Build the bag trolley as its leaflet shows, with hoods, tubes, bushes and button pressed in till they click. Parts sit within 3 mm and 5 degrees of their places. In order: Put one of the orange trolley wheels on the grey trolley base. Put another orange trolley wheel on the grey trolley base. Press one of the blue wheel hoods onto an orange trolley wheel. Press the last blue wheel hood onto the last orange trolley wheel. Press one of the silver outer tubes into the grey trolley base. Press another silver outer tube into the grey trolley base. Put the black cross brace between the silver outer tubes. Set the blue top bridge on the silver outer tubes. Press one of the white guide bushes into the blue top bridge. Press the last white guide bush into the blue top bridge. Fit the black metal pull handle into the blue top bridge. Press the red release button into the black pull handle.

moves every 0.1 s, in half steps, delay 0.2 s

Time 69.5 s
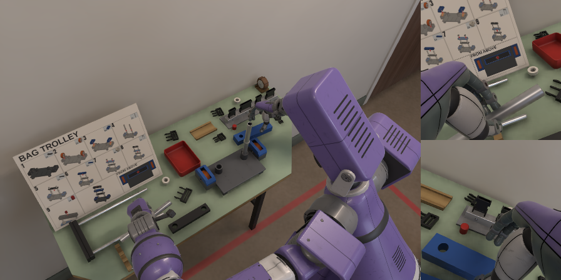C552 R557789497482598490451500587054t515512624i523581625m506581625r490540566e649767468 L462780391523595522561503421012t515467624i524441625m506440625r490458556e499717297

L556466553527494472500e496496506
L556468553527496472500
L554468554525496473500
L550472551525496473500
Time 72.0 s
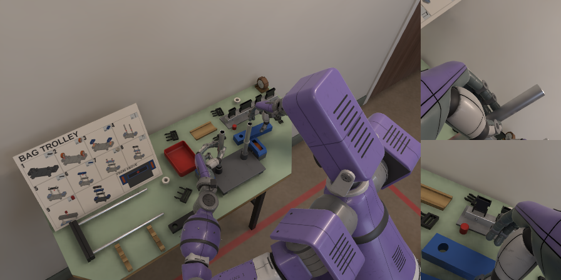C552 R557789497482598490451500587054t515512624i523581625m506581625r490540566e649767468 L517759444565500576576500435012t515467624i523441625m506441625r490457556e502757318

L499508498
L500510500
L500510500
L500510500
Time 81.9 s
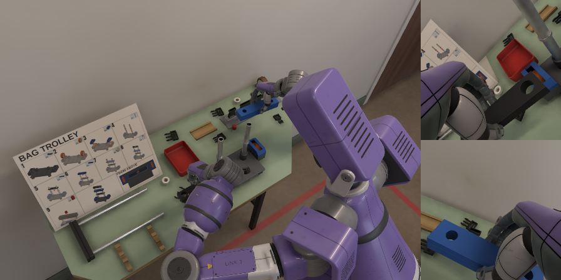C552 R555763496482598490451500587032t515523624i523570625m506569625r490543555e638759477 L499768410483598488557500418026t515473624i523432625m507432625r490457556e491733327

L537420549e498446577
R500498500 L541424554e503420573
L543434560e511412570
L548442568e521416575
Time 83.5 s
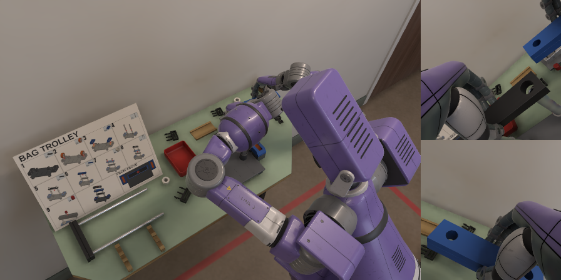C552 R555755496482598490451500587032t515523624i523570625m506569625r490543555e635755480 L529744452483598488557500418026t515473624i523432625m507432625r490457556e503704379

Rt501531490i499484496 L501502496503502497500
L501504497
L500506500
R500500500 L500508500
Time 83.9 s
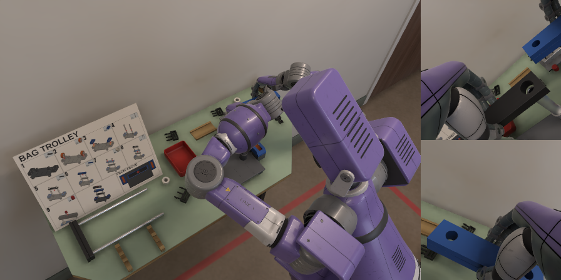C552 R555755496482598490451500587032t515523624i523570625m506570625r490543555e635755480 L529744452484598490556501417026t515473624i523432625m507432625r490457556e502704378

L500510500
L499510498
L500508500
L500508500
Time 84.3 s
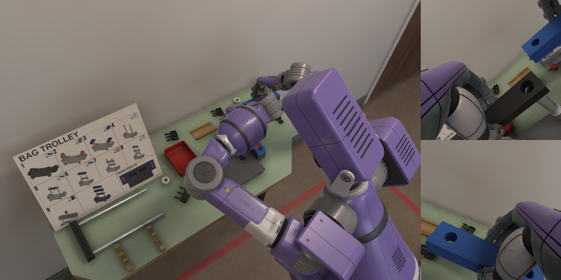C552 R555755496482598490451500587032t514522624i524569625m506570625r490543555e635755480 L529746452484598490556500417026t515473624i523432625m507432625r490457556e502705378

L500508500
Rt504532489
hold
hold
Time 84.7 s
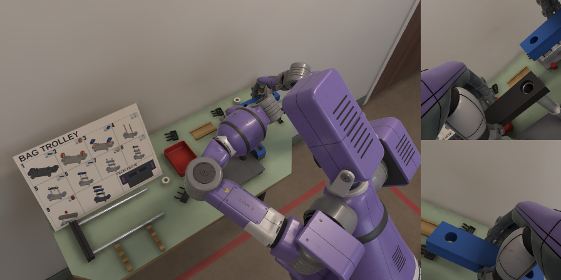C552 R555755496482598490451500587032t514522624i524569625m506570625r490543555e635755480 L529747452484598490556501417026t515473624i523432625m507432625r490457556e502706378

L499520498
L499544498
L500560500
L502564499e499532503
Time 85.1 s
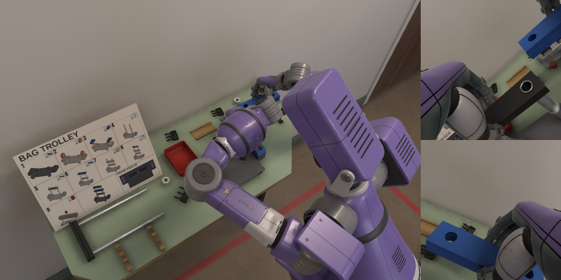C552 R555755496482598490451500587032t514523624i524569625m506570625r490543555e635755480 L529750452484598490556500417026t515473624i523432625m507432625r490457556e502707378

L502560499e497524499
L500552500
L500540500
L500528500
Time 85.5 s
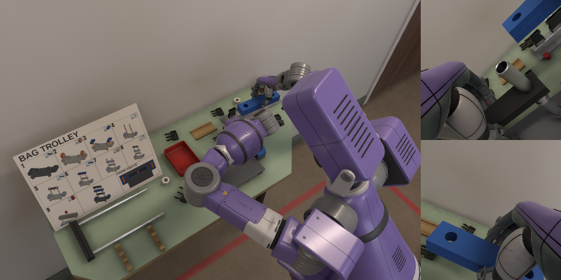C552 R555755496482598490451500587032t514523624i524569625m506570625r490543555e635755480 L529762452484598490556501417026t515473624i523432625m507432625r490457556e501714378

L500514500
L500504500
hold
Lt502472489i499516495m498516494
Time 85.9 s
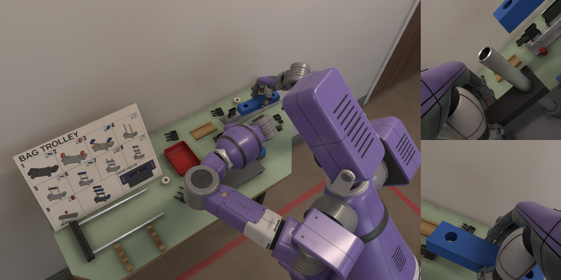C552 R555755496482598490451500587032t514523624i524569625m506570625r490543555e635755480 L529769452484598490556500417026t515473624i523432625m507432625r490457556e501718378

Lt501478493i499512497m498512496
L500498500t500492498i500504499m500504499
L500496500t500501500i499499500m501500500
L500494500i500499500m501499500
Rt505532490 L502490499t500501500i500498500m500498500
L504474501t500501500i500498500m500498500
L508452504t500506500i500494500m500494500r500501502
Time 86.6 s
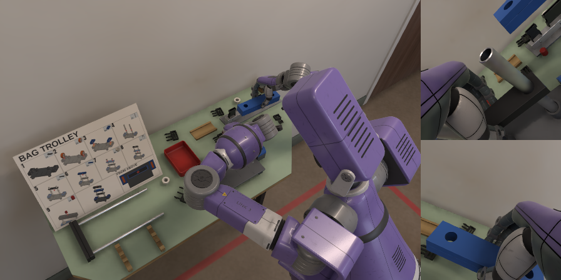C552 R555755496482598490451500587032t514523624i524569625m506570625r490543555e635755480 L529768452484598490556500417030t515476624i523431626m507431625r490457556e501717378

L511424507501498497500t500509500i500492500m500492500r500501505
L506406506503494497500t500507500i500495500m499495500r500501505e508448504
L485404501503492495500r500501506e501444489
L460412492503492495500r500501505e492458475
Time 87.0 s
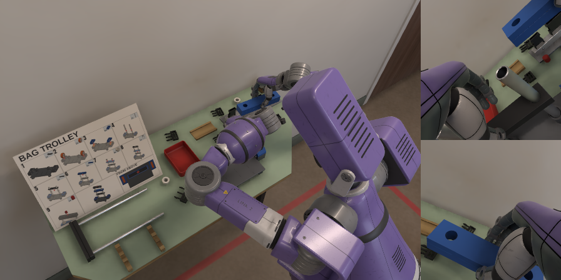C552 R555755496482598490451500587032t516522625i524570625m506569625r490543555e635755480 L530758453485598490557501418040t515480624i524425626m507425625r490458558e502713379

L429442483503492497500r500501504e476482453
R499494498 L410476475503492497500e467500439
R495468491500498500500e497468516 L400502472503492497500r500500501
R489442478t502532489e488442527 L400522470503492497500r500500501
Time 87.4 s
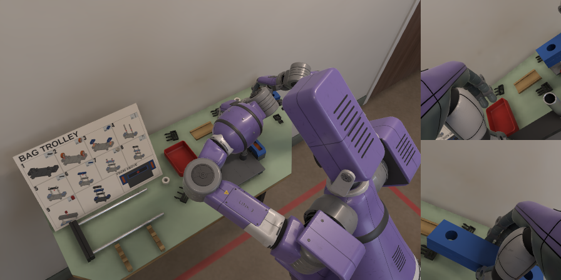C552 R555755496482598490451500587032t516522625i524570625m506569625r490543555e635755480 L523740451488599492561501421046t515484624i524423626m506423625r490460565e500704374

R477434455500496500500e470432529 L404540471503494497500
R461442433500494500500e453434524 L408556469503492495500
R452456417500494500500e443438519 L416566475505492496500
R447470410e437442512 L426574480505492496500
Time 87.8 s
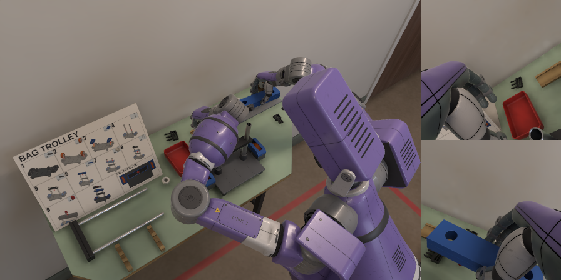C552 R553747493482598490450500587032t516522625i524570625m506569625r490543555e632745484 L504743446491599493565501424046t515484624i524423626m506423625r490460566e493709360

R447480404498494501500e432444506 L432584480503492497500
R447480402498494501500e429442500 L437582481505492496500
R447482404500494500500e424436493 L439588480505492496500
R452488413500494500500e432434487 L441588481503492497500
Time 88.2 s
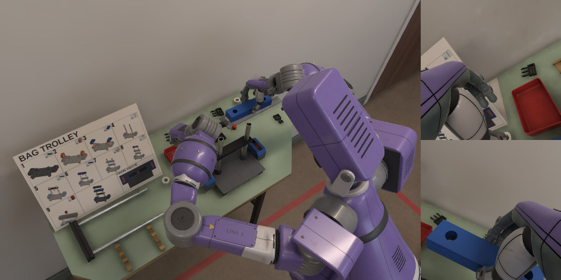C552 R541738472482598489446500584032t516522624i524569625m506569625r490543555e619732487 L485760441495600496570500429046t515484624i524423626m506423625r490460566e490718351

R469512443e466460492 L451588487503494497500
R484534476e496488499 L463586491506494498500
R494530494e508500504 L479578494504494499500
L491554497502496499500
